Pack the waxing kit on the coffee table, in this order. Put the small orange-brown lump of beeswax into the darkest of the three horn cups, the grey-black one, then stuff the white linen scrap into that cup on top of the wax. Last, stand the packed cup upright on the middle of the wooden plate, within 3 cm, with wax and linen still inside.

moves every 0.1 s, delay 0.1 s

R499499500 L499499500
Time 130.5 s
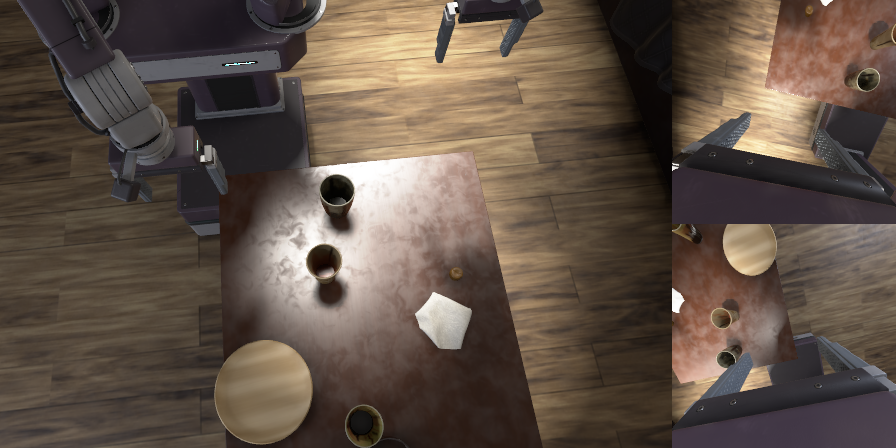C570 R437674322500600500401500489110e404580370 L560676392500600500401500489110e507576405

R499501500 L499501500
R499505500e500506500 L499505500e500506500
R499511501e500512500 L499511501e500512500
R499517501e500518501 L499516501e500518500
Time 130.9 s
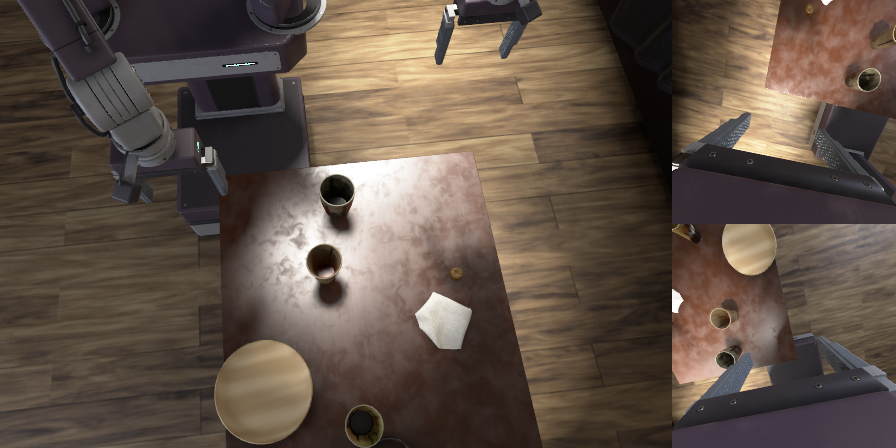C570 R437676322500600500401500489110e404581370 L560678391500600500401500489110e507577405

R500521500e500521500 L499520500e501521500
R500526500e501523499 L499525500e502523499
R499525500e501523499 L499525500e502523499
R499523500e500522500 L500523500e501522500
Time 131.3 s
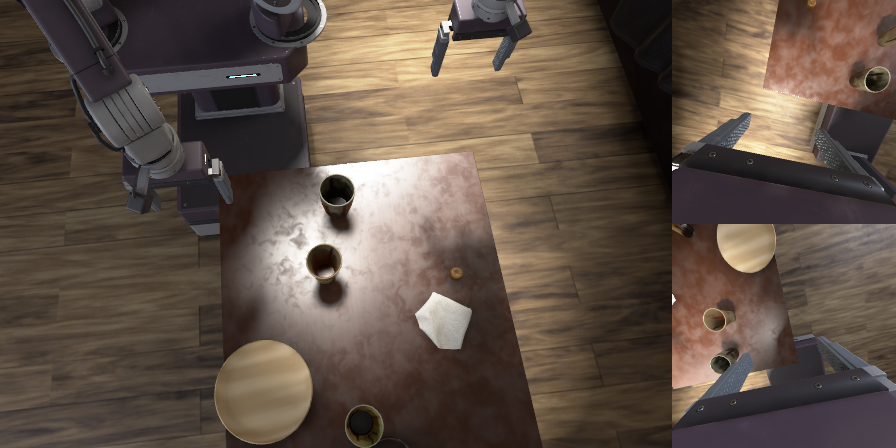C570 R437686322500600500401500489110e405589370 L560688392500600500401500489110e507585405

R499521501e500521500 L500520500e500522500
R499521501e500521500 L499520501e500521500
R499521500e500521500 L499521501e500521500
R499520500e500521500 L499520500e500521500
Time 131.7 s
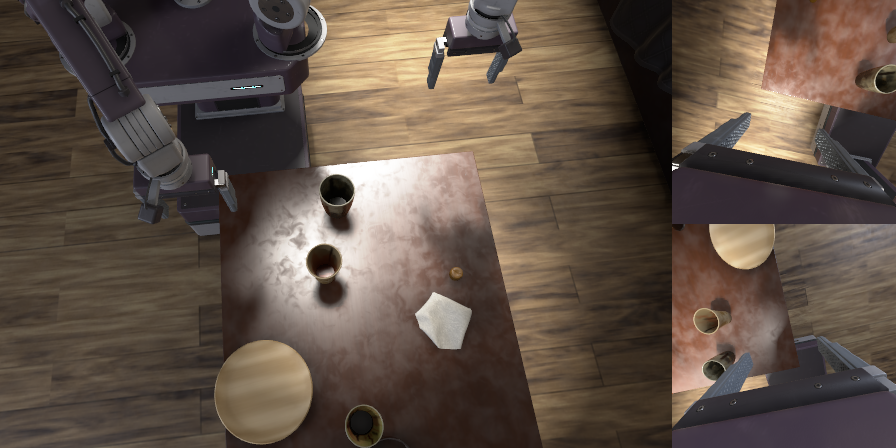C570 R437695322500600500401500489110e405598370 L560697392500600500401500489110e508594405

R499520500e500521500 L500520500e500521500
R499519501e500521501 L500518500e500521500
R500520501e500521500 L499519500e500521500
R500520500e500521500 L499520500e500521500
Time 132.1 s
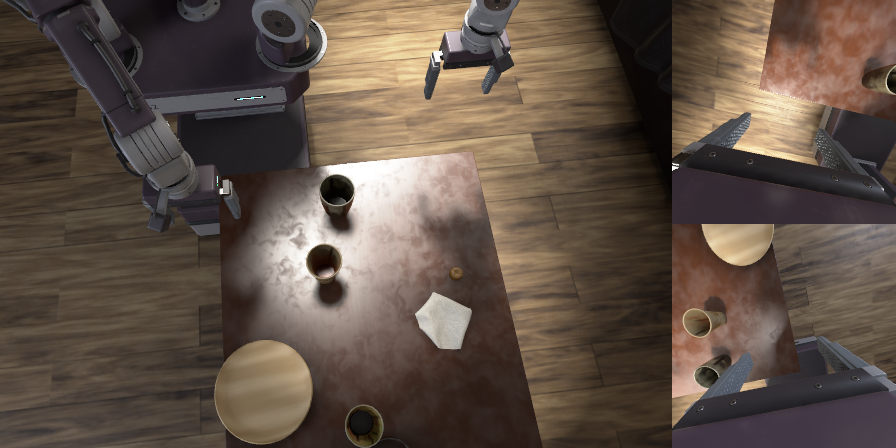C570 R437704322500600500401500489110e405607370 L560706392500600500401500489110e508603405

R499520500e500521500 L499520501e500521500
R499521500e500521500 L499520501e500521500
R499521500e500521500 L499520500e500521500
R499520500e500521500 L500520500e500521500
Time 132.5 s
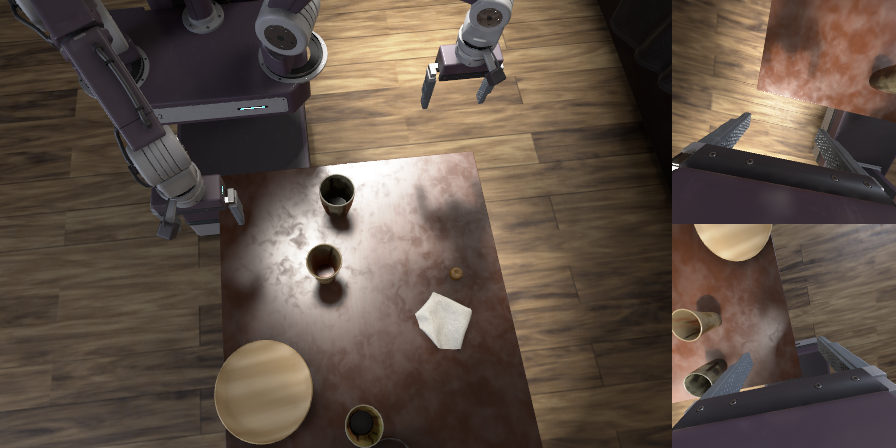C570 R437713322500600500401500489110e405616370 L560715392500600500401500489110e508612405

R499520500e500521500 L500520500e500521500
R500518501e500520501 L499518500e499521500
R500514501e499520502 L499514500e497520501
R499508500e499513502 L500507500e498513501
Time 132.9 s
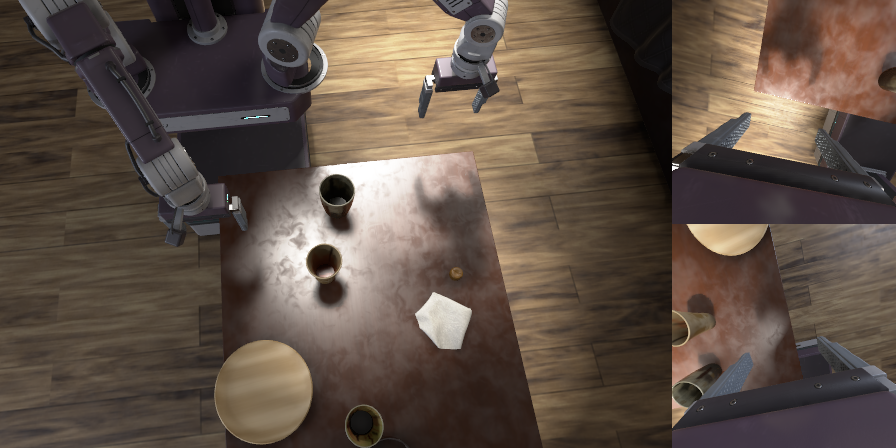C570 R437721323500600500401500489110e405625370 L560723391500600500401500489110e507621405

L499502501
hold
hold
hold
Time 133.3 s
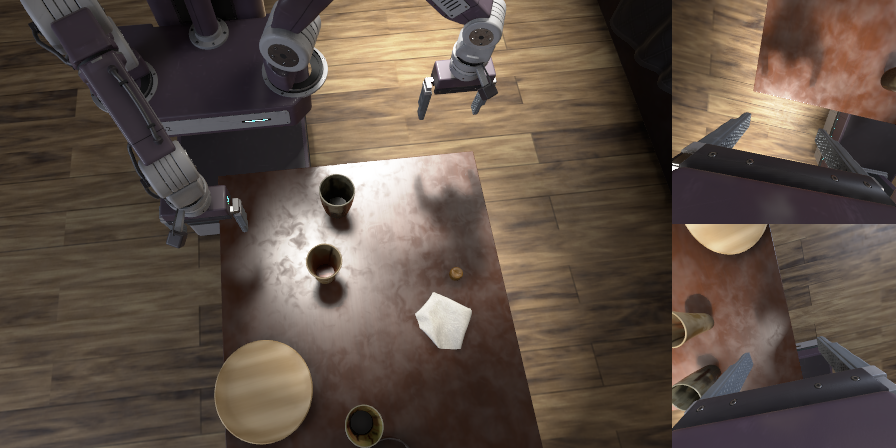C570 R437722322500600500401500489110e404628370 L560724392500600500401500489110e507624405

hold
L500501489500499500460
L501503477499497500460
R500500500 L501506464498496500460
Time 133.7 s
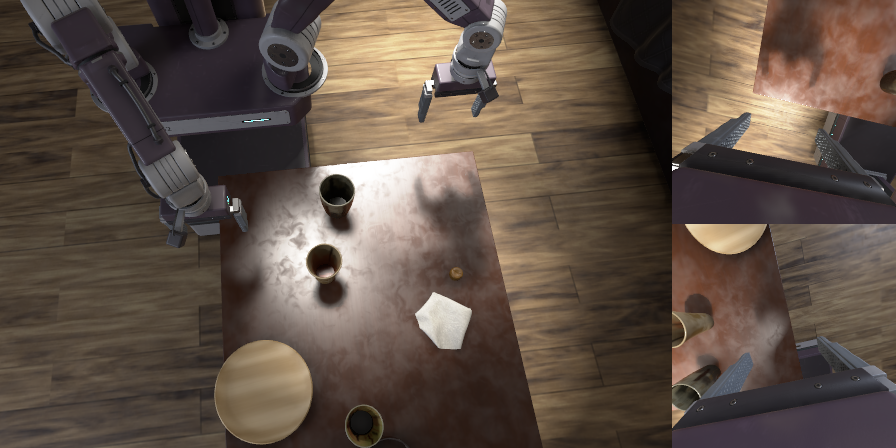C570 R437722322500600500401500489110e404628370 L560725389500600500401500488104e507624405

L502507456498494499465
L502509449498493499500
L502509446497492499500
L502510445497490499500
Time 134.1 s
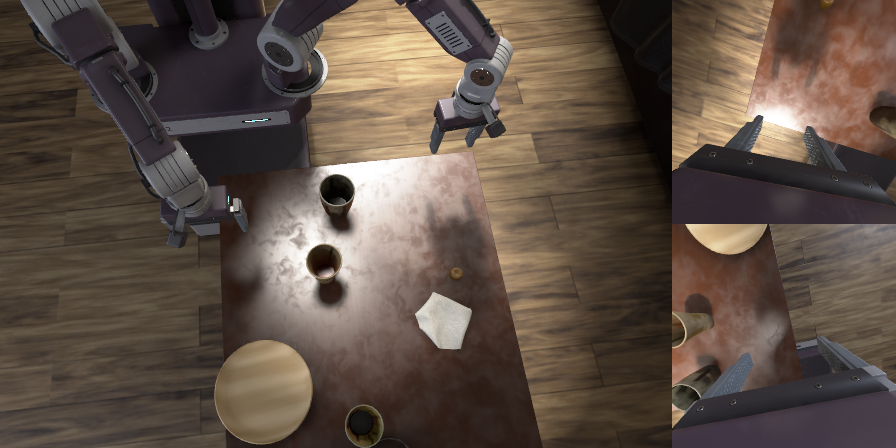C570 R437722322500600500401500489110e404628370 L561728370500600498402500479070e511628397

L503509445497489499500
L503509444497489499500
L502509444497488499500
L501509444497487499500
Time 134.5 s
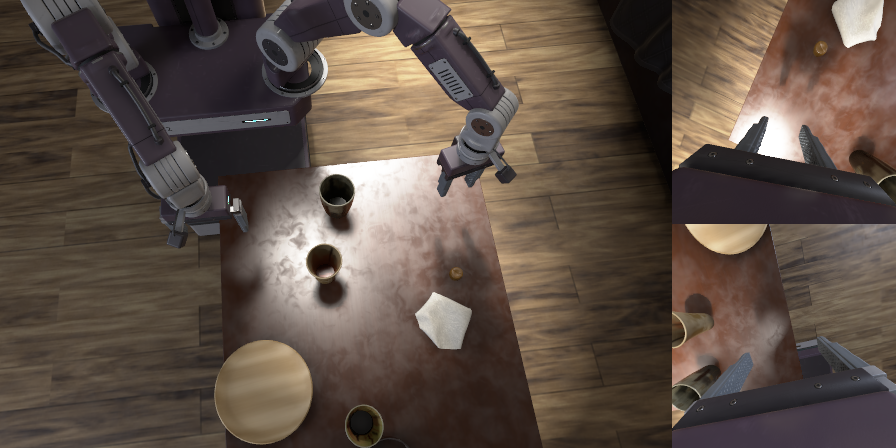C570 R437722322500600500401500489110e404628370 L563732347502600496407500464054e515635385

L502509443497487499500
L502510443497486498500
L502511445497486498500
L503514451497487498500
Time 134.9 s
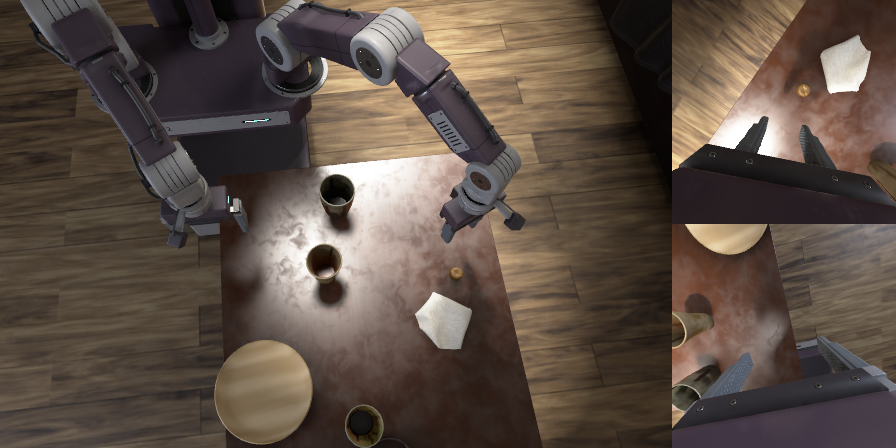C570 R437722322500600500401500489110e404628370 L563737323504600494416501447054e517647372

L503516460497489499500
L502516474497493499500
L501513487498496499500
L501507495
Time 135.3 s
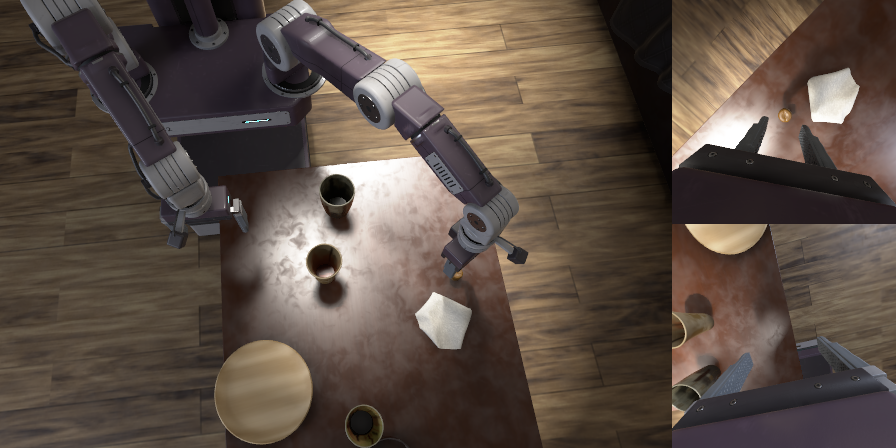C570 R437722322500600500401500489110e404628370 L564744309506600493423500436054e519664362

L501503498
hold
hold
hold
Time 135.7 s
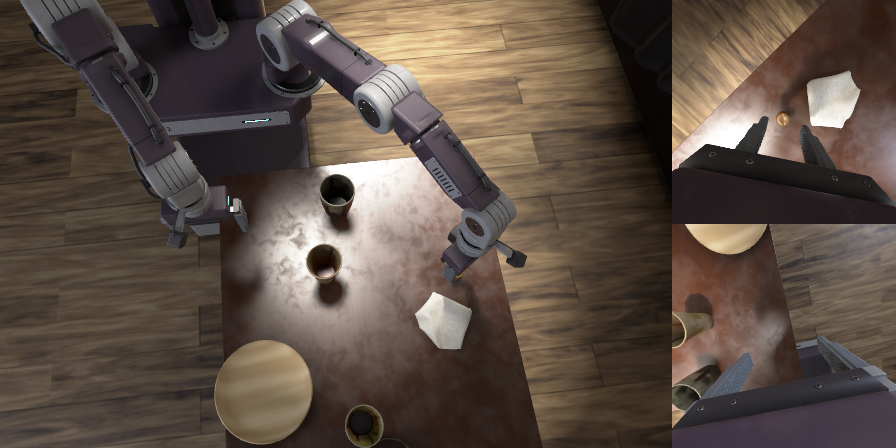C570 R437722322500600500401500489110e404628370 L564745308507599492424500435054e519666361

hold
hold
L499498501
L498497502
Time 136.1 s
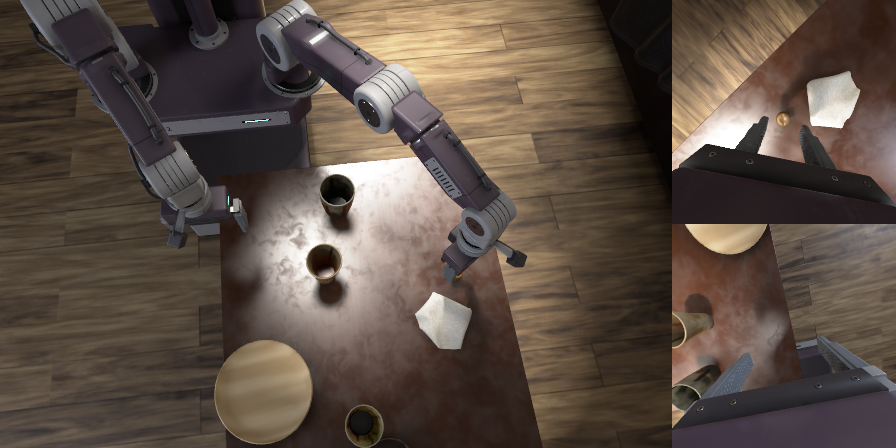C570 R437722322500600500401500489110e404628370 L565745308507599492424500435054e519666361

hold
hold
hold
L501509500
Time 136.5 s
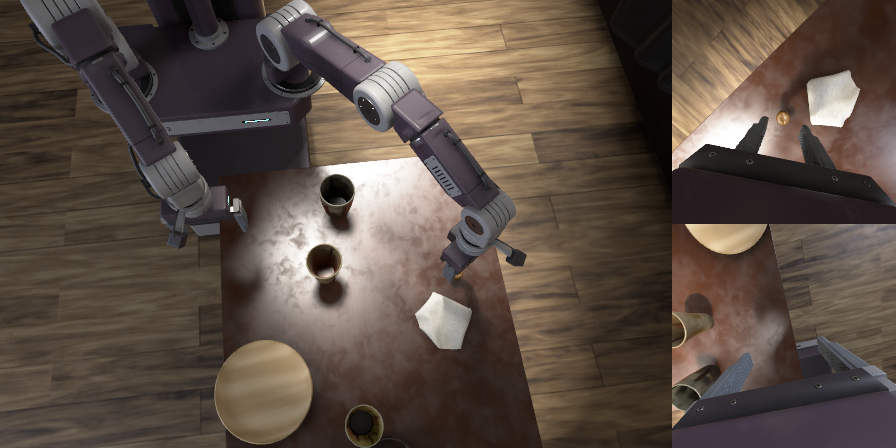C570 R437722322500600500401500489110e404628370 L564745308507599492424500435054e519665362

L503519499
L504525498
L503525498
L502520499
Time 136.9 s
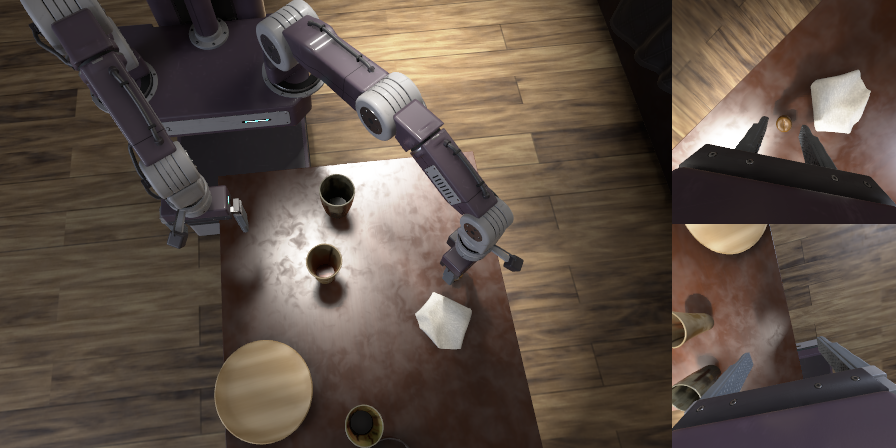C570 R437722322500600500401500489110e404628370 L566755308506599492424500435054e521673360

L501514499
L501506499
hold
hold
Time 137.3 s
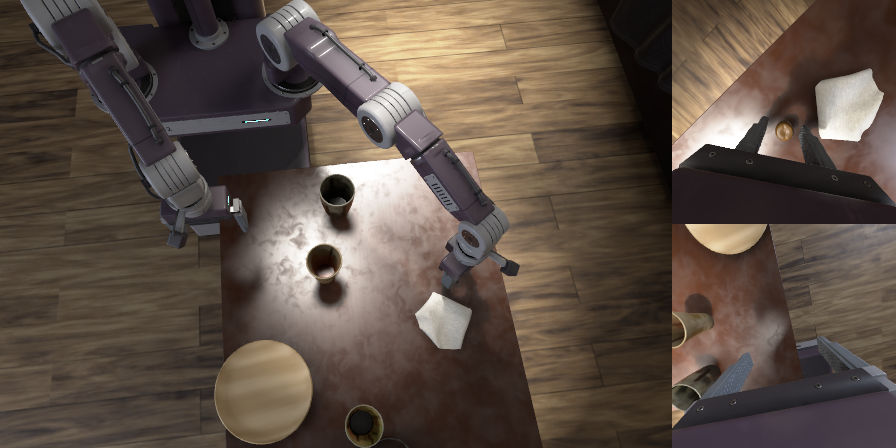C570 R437722322500600500401500489110e404628370 L566759307507599492424500435054e521676360

hold
L499499501500499500473
hold
hold
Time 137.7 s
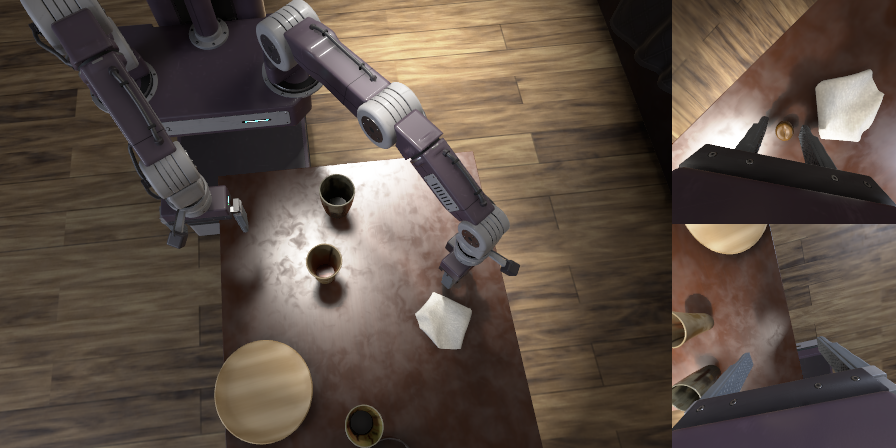C570 R437722322500600500401500489110e404628370 L566759307507599492425500434054e521676360

hold
L500499500500501499497
hold
L499495500500500500500
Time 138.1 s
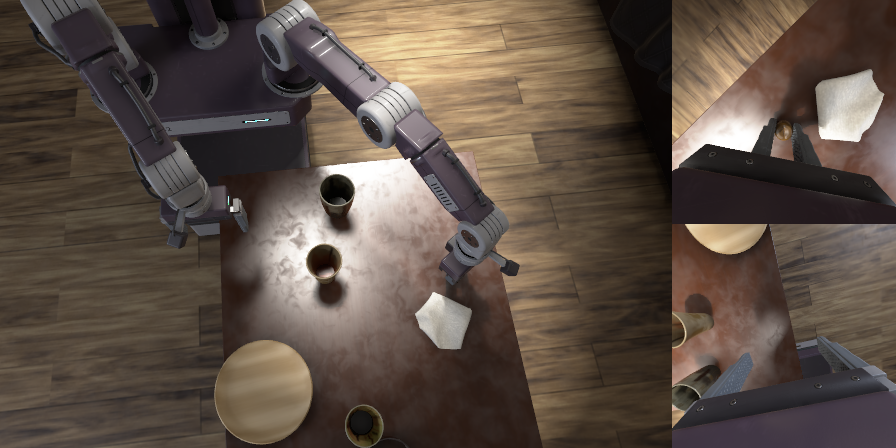C570 R437722322500600500401500489110e404628370 L566759307507599492424500435027e521676360

L499487501500500500496
L498475502500500500509
L495465503501500501500
L490462506502500502500
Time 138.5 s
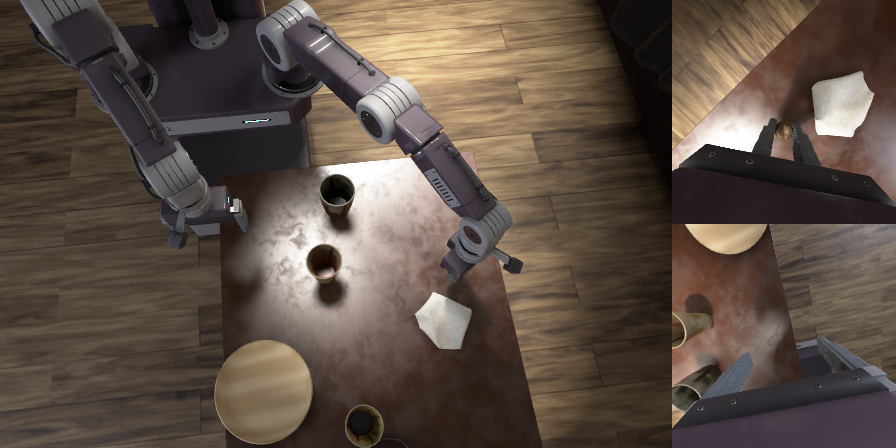C570 R437722322500600500401500489110e404628370 L566750307507599493424500435027e520671360

L485465511504501503500
L483472512504501504500
L484481511504501504500
L489489508503501503500
